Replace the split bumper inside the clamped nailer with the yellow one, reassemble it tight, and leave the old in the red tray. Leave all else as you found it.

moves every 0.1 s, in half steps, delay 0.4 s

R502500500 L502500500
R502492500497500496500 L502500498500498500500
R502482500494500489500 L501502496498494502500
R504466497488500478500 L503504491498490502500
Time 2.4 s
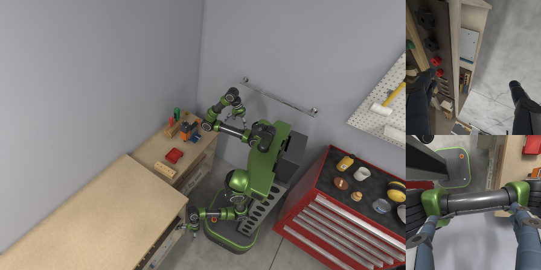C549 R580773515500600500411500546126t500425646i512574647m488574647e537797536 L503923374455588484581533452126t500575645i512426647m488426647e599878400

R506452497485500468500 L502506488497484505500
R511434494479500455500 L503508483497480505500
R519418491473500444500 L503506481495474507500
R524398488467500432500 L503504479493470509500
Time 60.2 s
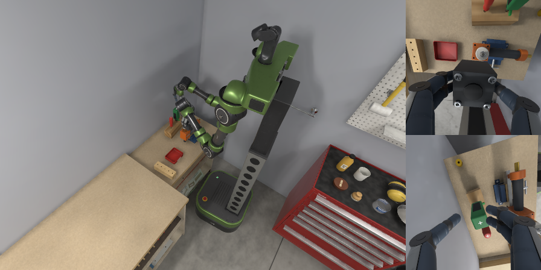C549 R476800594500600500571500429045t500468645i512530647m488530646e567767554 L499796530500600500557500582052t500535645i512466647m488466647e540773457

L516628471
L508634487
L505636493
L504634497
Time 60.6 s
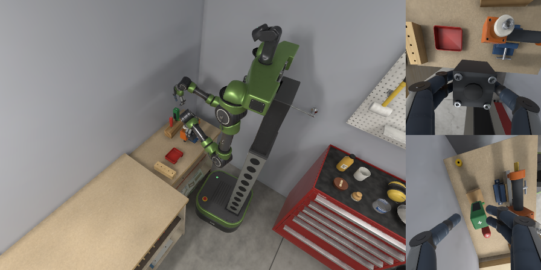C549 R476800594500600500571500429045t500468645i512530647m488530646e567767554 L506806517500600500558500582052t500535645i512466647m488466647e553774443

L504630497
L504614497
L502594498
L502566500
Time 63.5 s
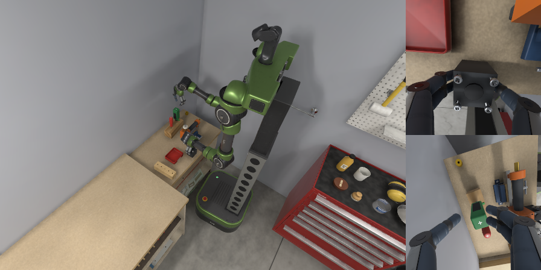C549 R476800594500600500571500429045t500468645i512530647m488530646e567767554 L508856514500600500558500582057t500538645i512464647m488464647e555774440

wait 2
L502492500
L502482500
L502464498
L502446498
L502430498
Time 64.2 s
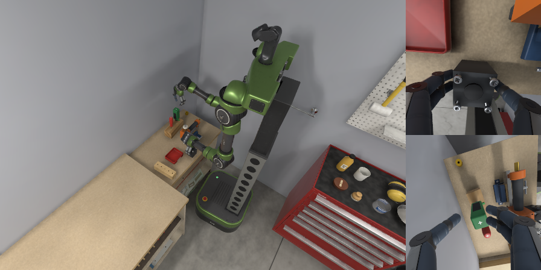C549 R476800594500600500571500429045t500468645i512530647m488530646e567767554 L508856514500600500558500582065t500542645i512460647m488460647e555774440

L500418500t500496500i500504500m500504500
L496408511t500495500i500505500m500505500
L488398524t500495500i500505500m500505500
L479396544t500498500i500501500m500501500
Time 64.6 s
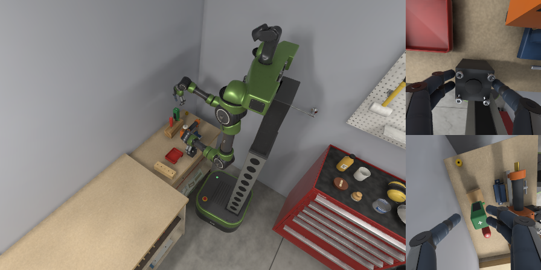C549 R476800594500600500571500429045t500468645i512530647m488530646e567767554 L508852514500600500558500582065t500542645i512460647m488460647e556774439

L469398560t500493499i500506499m500506499
L465402570t500497500i500502500m500502500
L461402575t500492499i500507499m500507499
L462402577t500502500i500499500m500499500
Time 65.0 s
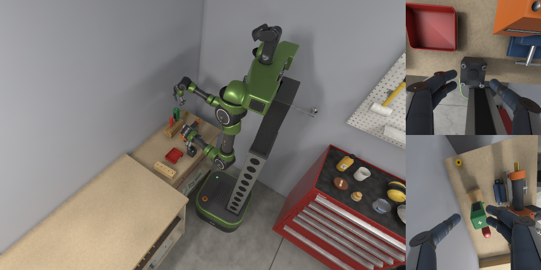C549 R476800594500600500571500429045t500468645i512530647m488530646e567767554 L507840514500600500558500582058t500538645i512463647m488463647e557774439

L461402575
L463402575500498500500t500504501
L465410570
L471442559
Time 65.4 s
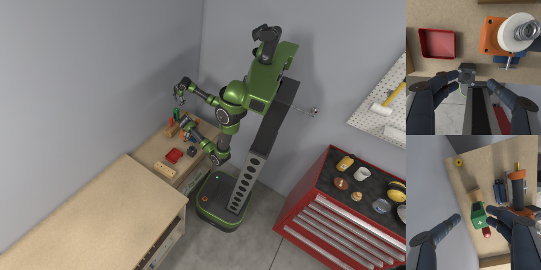C549 R476800594500600500571500429045t500468645i512530647m488530646e567767554 L501822525500600500558500582048t500532645i512467646m488467646e549774447

L477476544
L486504527
L494514513
L499514504
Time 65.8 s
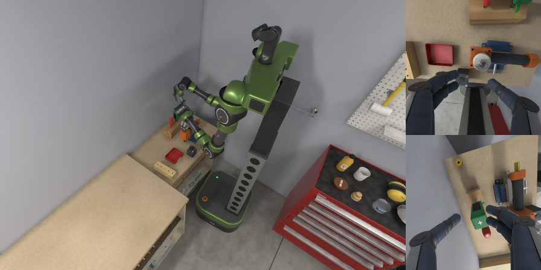C549 R476800594500600500571500429045t500468645i512530647m488530646e567767554 L495807537500600500557500582052t500535645i512466646m488466646e539773458

L502510500
hold
hold
hold
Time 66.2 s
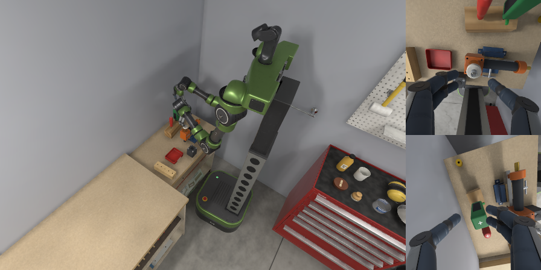C549 R476800594500600500571500429045t500468645i512530647m488530646e567767554 L492805543500600500557500582052t500535646i512466646m488466646e535771464

hold
L502514500
L504530499
L504548499
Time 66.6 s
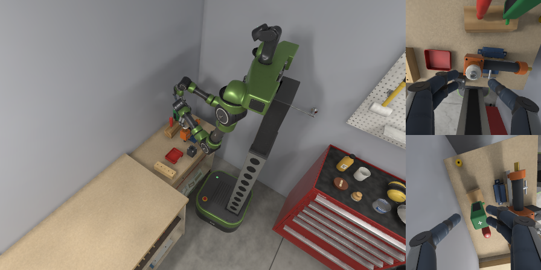C549 R476800594500600500571500429045t500468645i512530647m488530646e567767554 L492807543500600500557500582052t500535646i512466646m488466646e535771464

L504556499t500496500i500504501m500504501
L502554500t500495500
L502548500t500495500i500505500m500505500
L502538500t500495500i500505500m500505500
L502526498t500495500i500506500m500506500
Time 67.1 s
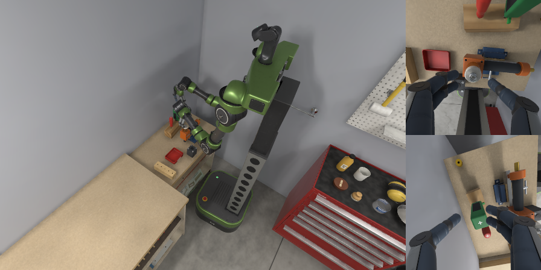C549 R476800594500600500571500429045t500468645i512530647m488530646e567767554 L492809543500600500557500582052t500535646i512466646m488466646e536772463

L502518498t500495500i500505500m500505500
L502510498t500495500i500505500m500505500
Lt500495500i500505500m500505500
Lt500499500i500501500m500501500
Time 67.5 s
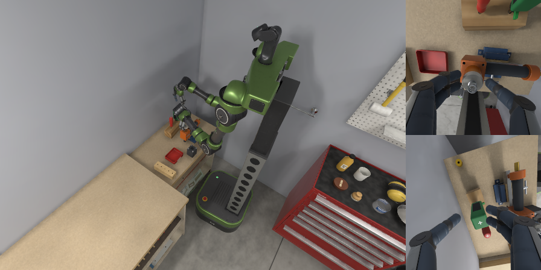C549 R476800594500600500571500429045t500468645i512530647m488530646e567767554 L492819543500600500557500582042t500530646i512471647m488471647e537772462

Lt500495498i500504499m500504499
Lt500490497i500507498m500507498
Lt500487496i500509497m500510497
Li500509497
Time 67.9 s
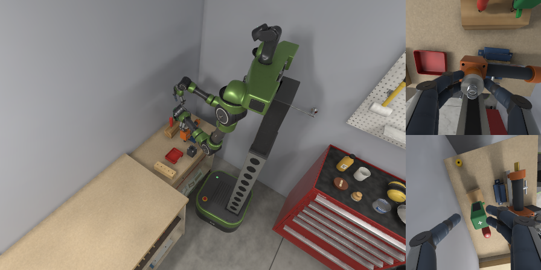C549 R476800594500600500571500429045t500468645i512530647m488530646e567767554 L492821543500600500557500582032t500525646i512476647m488476647e537772462

Li500510497m500510497
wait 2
L502494498
L502488498
L502480498
L502470500
L500460500
L500450500
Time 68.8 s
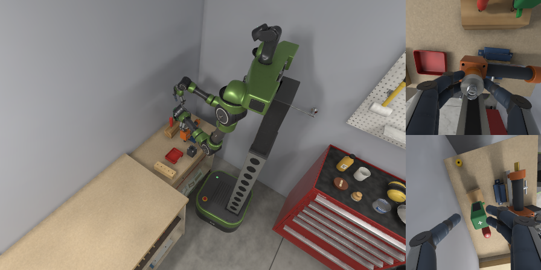C549 R476800594500600500571500429045t500468645i512530647m488530646e567767554 L492821543500600500557500582030t500524645i512477646m488477646e537772462

L500442500
L498438498
L479444495
L456458491
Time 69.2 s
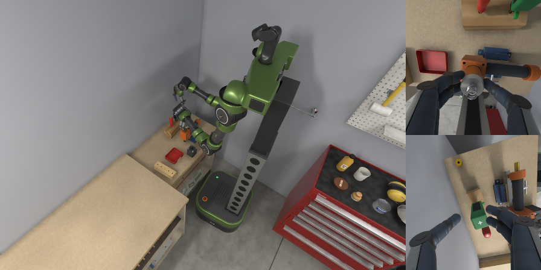C549 R476800594500600500571500429045t500468645i512530647m488530646e567767554 L492817543500600500557500582030t500524645i512477646m488477646e537772462

L425486486
L402516483
L392544483
L394566482
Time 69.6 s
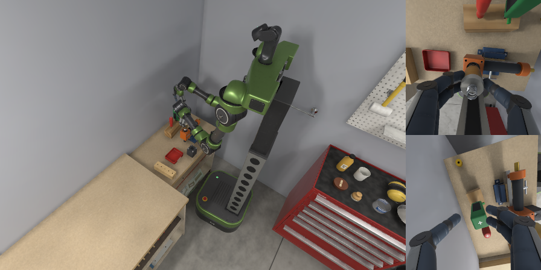C549 R476800594500600500571500429045t500468645i512530647m488530646e567767554 L491808543500600500557500582030t500524645i512477646m488477646e535771463

L410586484
L431604487
L456616491
L477626494
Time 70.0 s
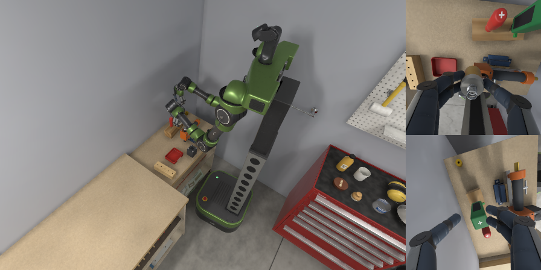C549 R476800594500600500571500429045t500468645i512530647m488530646e567767554 L478809541500600500557500582030t500524645i512477646m488477646e528769467

L491628497
L500626498
L502610498
L502590498
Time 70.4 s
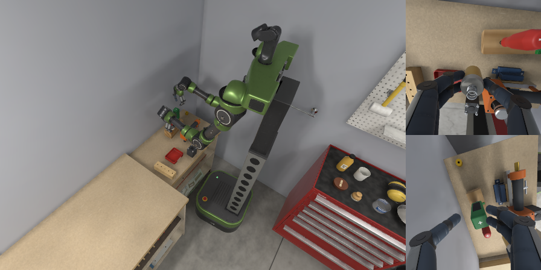C549 R476800594500600500571500429045t500468645i512530647m488530646e568767554 L465824539501600500557500582030t500524645i512477646m488477646e522767469

L504564497
L502542498
L504524497
hold
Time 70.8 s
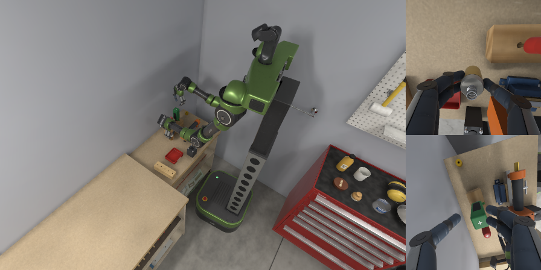C549 R476800594500600500571500429045t500468645i512530647m488530646e568767554 L464844539500600500557500582030t500524645i512477646m488477646e518765472

hold
L502500500
hold
hold
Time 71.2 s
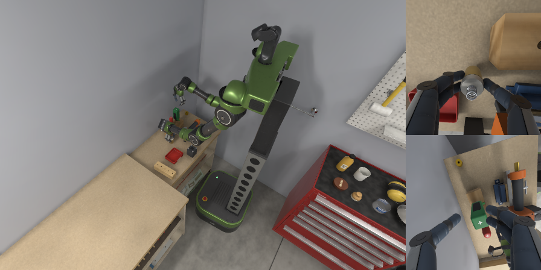C549 R476800594500600500571500429045t500468645i512530647m488530646e568767554 L464853539500600500557500582030t500524645i512477646m488477646e516763474

hold
L502504498
L502512498
L502516498
L502516498
L502512500
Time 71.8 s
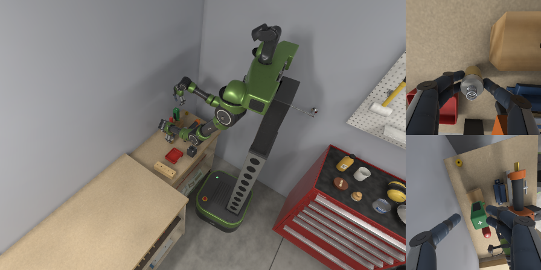C549 R476800594500600500571500429045t500468645i512530647m488530646e568767554 L464854539500600500557500582030t500524645i512477646m488477646e515763474

L502508500t500491497i500507498m500507498
Lt500497499i500502499m500502499
Lt500501500i500499500m500499500
Lt500502500i500498500m500498500
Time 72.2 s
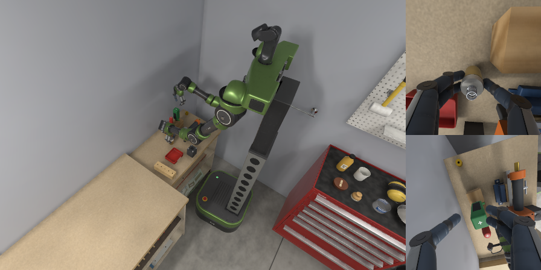C549 R476800594500600500571500429045t500468645i512530647m488530646e568767554 L464856539500600500557500582030t500524645i512477646m488477646e514762475

Lt500503500i500497500m500497500
Lt500504500i500496500m500496500
Lt500505500i500496500m500496500
hold
Lt500502500
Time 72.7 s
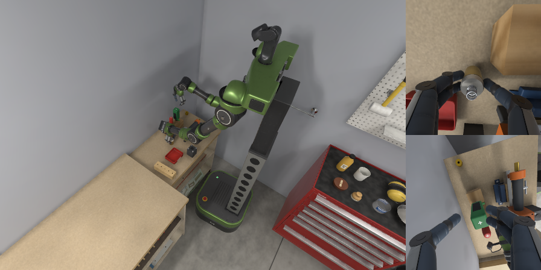C549 R476800594500600500571500429045t500468645i512530647m488530646e568767554 L464857539500600500557500582033t500525645i512475646m488475646e514761475

hold
hold
hold
L502490498
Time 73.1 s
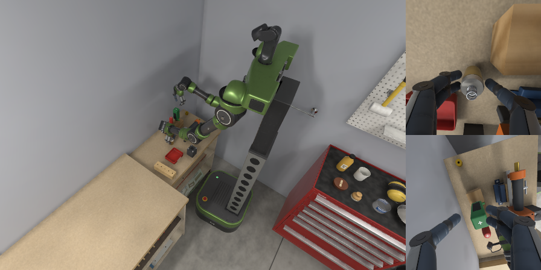C549 R476800594500600500571500429045t500468645i512530647m488530646e568767554 L464857539500600500557500582043t500531645i512471647m488471647e514761475

L502480498
L502464498
L502450498
L502436498
L502424498t500501500i500499500m500499500
L504404499
L512386500
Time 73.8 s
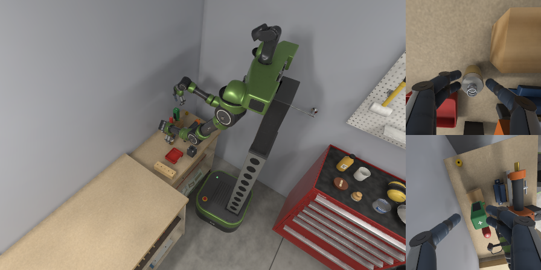C549 R476800594500600500571500429045t500468645i512530647m488530646e568767554 L464855539500600500557500582043t500531645i512471647m488470647e515762474

L529374502
L547372505500502498500
L572380507
L593388512
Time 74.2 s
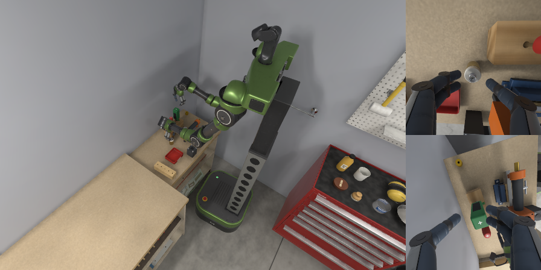C549 R476800594500600500571500429045t500468645i512530647m488530646e568767554 L464844539500600500557500582044t500531645i512470647m488470647e519765471

L607402511
L613418512
L599452511
L576486508
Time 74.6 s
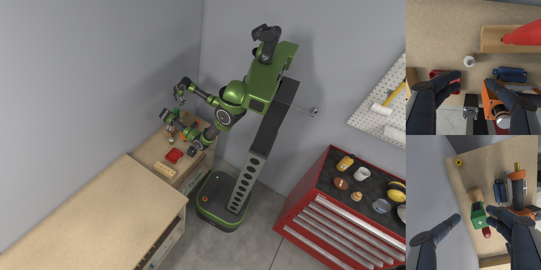C549 R476800594500600500571500429045t500468645i512530647m488530646e567767554 L470825540500600500558500582045t500532645i512470647m488470647e525768468

L547510505
L525518502
L510516500
L502510500
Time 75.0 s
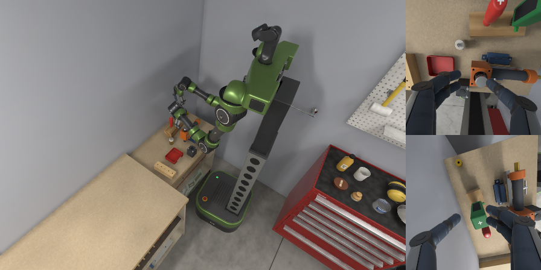C549 R476800594500600500571500429045t500468645i512530647m488530646e567767554 L486811542500600500558500582045t500532645i512470647m488470647e533771464

hold
L502502498
hold
hold
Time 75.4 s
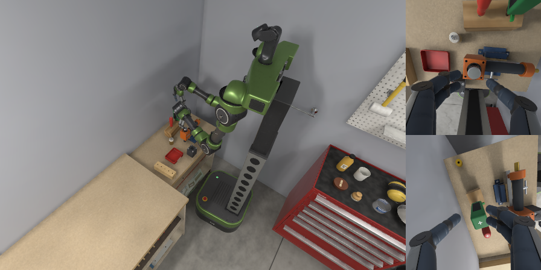C549 R476800594500600500571500429045t500468645i512530647m488530646e567767554 L492813543500600500558500582045t500532645i512470647m488470647e536772463

L502512502
L503526504500498502500t500496500i500504500m500504500
L505538503t500495500i500505500m500505500
L504540501i500505500m500505500
L504534499t500495500i500505500m500505500
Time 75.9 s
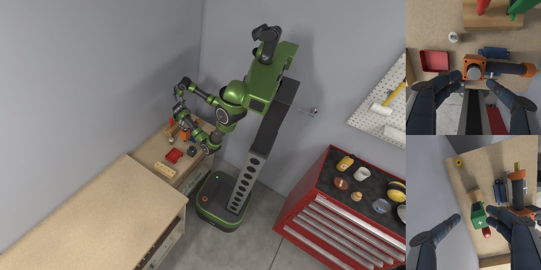C549 R476800594500600500571500429045t500468645i512530647m488530646e567767554 L492814543501600500558500582045t500532645i512470647m488470647e536772462

L502526500t500495500i500505500m500505500
L502516498t500495500i500505500m500505500
L502510498t500495500i500505500m500505500
Lt500495500i500505500m500505500
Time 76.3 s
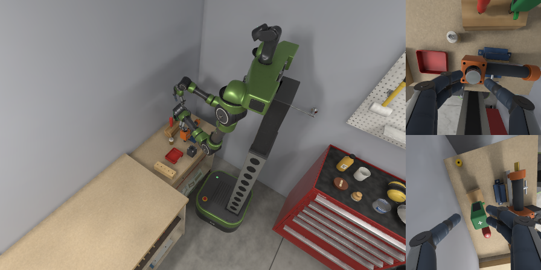C549 R476800594500600500571500429045t500468645i512530647m488530646e567767554 L492819543500600500557500582037t500528645i512474646m488474647e537772462

Lt500501500i500501500m500501500
Lt500497499i500502499m500503499
Lt500492497i500505498m500506498
Lt500488496i500507497m500508497
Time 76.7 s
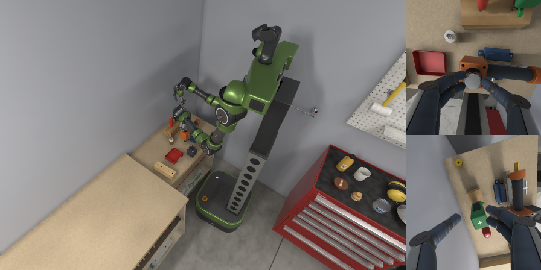C549 R476800594500600500571500429045t500468645i512530647m488530646e567767554 L492822543500600500557500582027t500523645i512479646m488479647e537772462

Li500507498
hold
Li500507498
hold
hold
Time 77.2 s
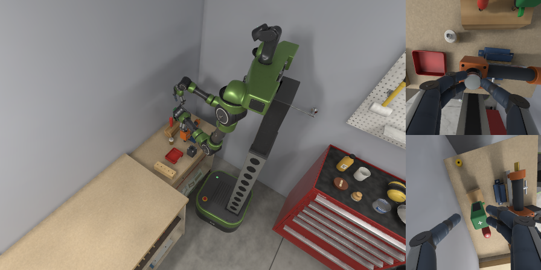C549 R476800594500600500571500429045t500468645i512530647m488530646e567767554 L492823543500600500557500582023t500521645i512481646m488480646e537772462

L500492500
L502482500
L502466500
L502450500
L502432500
R503498495i500499500 L502420498
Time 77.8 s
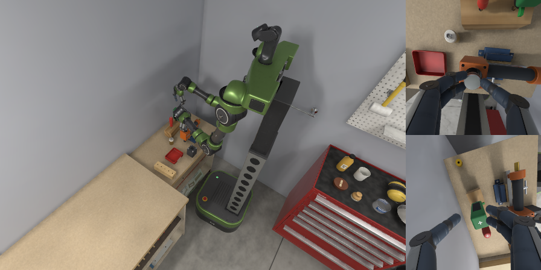C549 R476800594500600500571500429045t500468645i512530647m488530646e567767554 L492823543500600500557500582023t500520645i512481646m488480646e537772462

R509502478500498500500t500503500i500497500m500497500 L502414498
R515508453500494500500t500499500i500499500m500499500 L497412494
R526514421500488500500t500503500i500497500m500497500 L485414480500494500500
R534518393500484500500t500500501i500501500m500501500 L467420459500488500500
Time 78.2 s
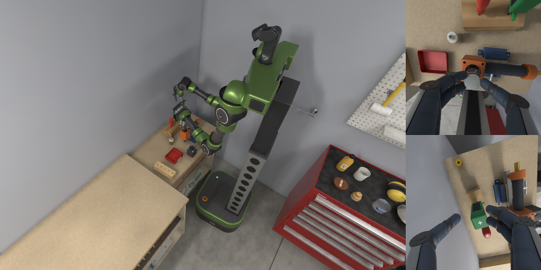C549 R476800594500600500571500429045t500468645i512530647m488530646e567767554 L492814543500600500557500582023t500520645i512481646m488480646e537772462

R541522376500482500500i500501500 L447438432500480500500
R543524366500480500500t500499500 L429458412500474500500
R545526361500480500500 L419472397500468500500
R545526361500480500500 L414480394500468500500
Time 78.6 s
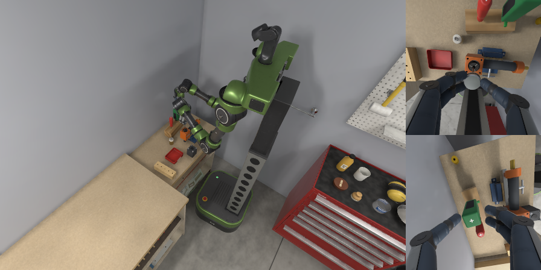C549 R478801587500600500573500432041t500470645i512528647m488528646e570768552 L491801542500600500556500583023t500520645i512481646m488480646e535771464

R545526363500480500500 L412482394498466500500
R544528369498480498500 L412482394498468500500
R536540397498484498500 L414482394498466500500
R527550427 L414480394498468500500
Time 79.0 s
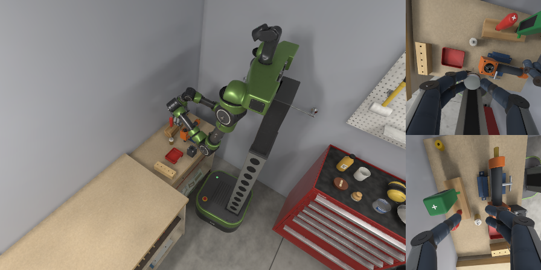C549 R484805566500600501580501440043t500469645i512529647m488529646e580772545 L480794529500600501544499590023t500520645i512481646m488480646e533771461

R516548459498494500500 L417482400498468500500
R509538482 L424482407498470500500
R505522493 L439486423500476502500
L454488440500482502500
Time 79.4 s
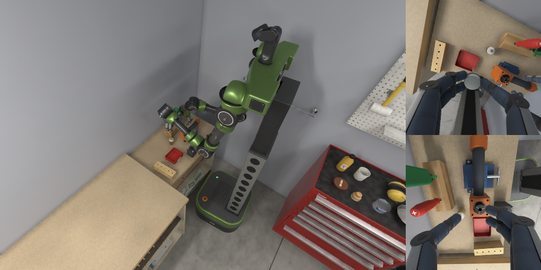C549 R490809549500600501585500448043t500469645i512529647m488530646e589774542 L468792514500600501529499596023t500520645i512481646m488480646e530772457

R502504500 L472492464
hold
L497498494498498500500
hold
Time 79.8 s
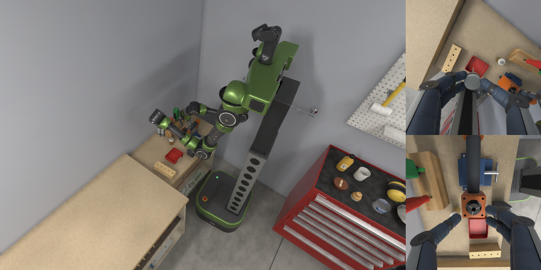C549 R492816543500600500587500450043t500469645i512529647m488530646e592774541 L455789498500600501512499599022t500520645i512481646m488480646e526771454

hold
hold
R502512502
R502526502t500504500i500495500m500496500
